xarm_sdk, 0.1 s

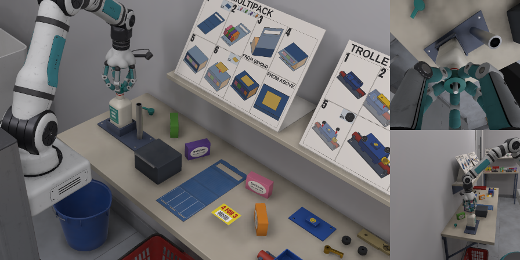R 550 213 191, -10 -1 -99, -99 -1 10, 30, tips 0 -23 146, 21 -8 146, 14 18 146, -14 18 146, -21 -8 146. Base. Camera -532 -1069 1238, 61 52 -59, 67 -74 4
arm.set_servo_cartesian([549.6, 212.8, 190.8, 174.0, -0.5, -89.3])
arm.set_gripper_position(159)
arm.move_thumb(0.0, -22.8, 145.6)
arm.move_index(21.4, -7.8, 145.9)
arm.move_middle(13.7, 18.2, 145.9)
arm.move_ring(-13.7, 18.3, 145.9)
arm.move_little(-21.3, -8.0, 145.7)
base.move(0.0, 0.0, 0.0)

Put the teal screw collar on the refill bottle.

arm.set_servo_cartesian([548.7, 212.9, 187.7, 174.1, -0.5, -89.2])
arm.set_gripper_position(78)
arm.move_thumb(0.0, -16.8, 142.5)
arm.move_index(14.4, -5.8, 142.9)
arm.move_middle(8.8, 11.9, 142.6)
arm.move_ring(-9.2, 11.1, 142.5)
arm.move_little(-13.0, -6.0, 141.6)
